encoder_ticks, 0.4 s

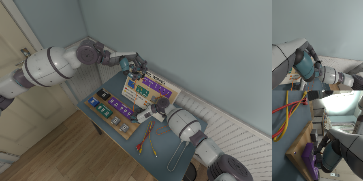R joints 65 40 -71 80 131 -66 -157, 640 -46 66, 30 75 -59, -89 44 12, 0, tips 23 43 132, 27 71 136, 9 56 78. L joints 88 41 -64 109 97 -44 52, 634 -94 495, -39 -75 -53, -88 47 0, 1, tips 26 -42 134, 27 -70 136, 9 -56 78. Torso joints 524. Base. Camera 233 -125 910, 60 9 -80, 18 -98 3
2785,2505,1235,2963,3539,1293,266,0,23,43,132,27,71,136,9,56,78,3048,2514,1320,3292,3154,1549,2642,1,26,-42,134,27,-70,136,9,-56,78,524,0,0,2048

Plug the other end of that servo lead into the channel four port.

2780,2498,1236,2950,3536,1290,258,0,27,60,123,30,53,125,9,56,78,3049,2513,1321,3289,3155,1548,2641,0,28,-53,128,29,-62,132,9,-56,77,524,0,0,2048
